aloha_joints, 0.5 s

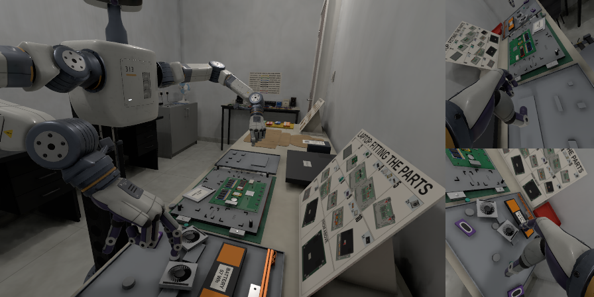R joints 26 91 -47 115 76 -37 2, 451 -408 85, -1 -9 -100, 90 44 -5, 96, tips 15 -12 123, 23 106 124, 6 106 125, -10 40 66, -22 39 60. L joints 107 67 -132 96 -46 45 107, 495 323 91, 0 0 -100, -27 96 0, 34, tips 15 -13 109, 15 -80 110, 6 -44 75, -10 -40 66, -21 -39 60. Torso joints 710. Base. Camera 693 -665 380, -32 90 -30, 94 34 3
[1.867, 1.174, -2.298, 1.677, -0.801, 0.780, 1.868, 0.35, 0.015, -0.013, 0.109, 0.015, -0.080, 0.110, 0.006, -0.044, 0.075, -0.010, -0.040, 0.066, -0.021, -0.039, 0.060, 0.452, 1.583, -0.816, 2.009, 1.321, -0.644, 0.031, 1.00, 0.015, -0.012, 0.123, 0.023, 0.106, 0.124, 0.006, 0.106, 0.125, -0.010, 0.040, 0.066, -0.022, 0.039, 0.060, 0.710, 0.000, 0.000, 0.000]

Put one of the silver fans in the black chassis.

[1.858, 1.172, -2.297, 1.675, -0.798, 0.774, 1.861, 0.35, 0.015, -0.013, 0.109, 0.015, -0.080, 0.110, 0.006, -0.044, 0.075, -0.010, -0.040, 0.066, -0.021, -0.039, 0.060, 0.689, 1.303, -0.971, 1.924, 1.547, -0.840, -0.486, 1.00, 0.015, -0.012, 0.123, 0.023, 0.106, 0.124, 0.006, 0.106, 0.125, -0.010, 0.040, 0.066, -0.021, 0.039, 0.060, 0.713, 0.000, 0.000, 0.000]
